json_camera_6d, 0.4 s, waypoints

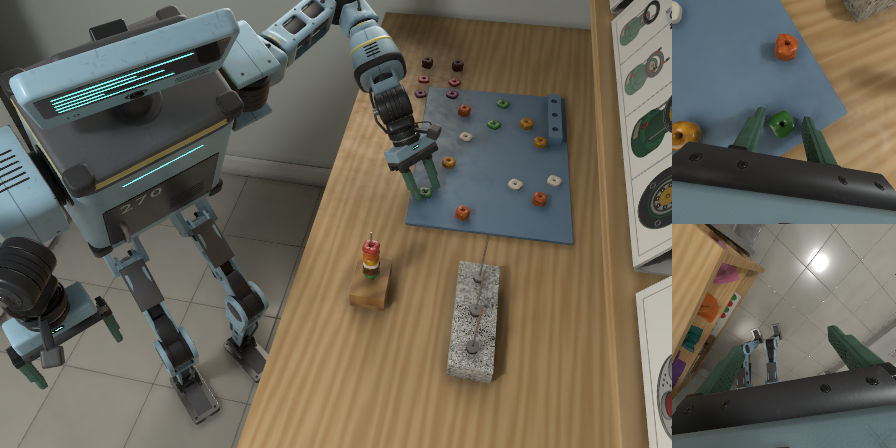R -385 198 925, 4 65 76, -78 50 -38, 110. L 206 -80 1416, 39 87 31, -79 49 -38, 48. Base. Camera 1055, -4 -65 -76
{"right": {"position": [-0.385, 0.198, 0.925], "rotation": [0.624, 0.573, -0.531, -0.780, 0.496, -0.382], "gripper": 0.110}, "left": {"position": [0.206, -0.080, 1.416], "rotation": [0.478, 0.101, -0.873, -0.789, 0.486, -0.376], "gripper": 0.048}, "base": [0.000, 0.000, 0.000]}

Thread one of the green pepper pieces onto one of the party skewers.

{"right": {"position": [-0.385, 0.198, 0.925], "rotation": [0.624, 0.573, -0.531, -0.780, 0.496, -0.382], "gripper": 0.110}, "left": {"position": [0.206, -0.078, 1.417], "rotation": [0.477, 0.099, -0.873, -0.788, 0.488, -0.375], "gripper": 0.027}, "base": [0.000, 0.000, 0.000]}
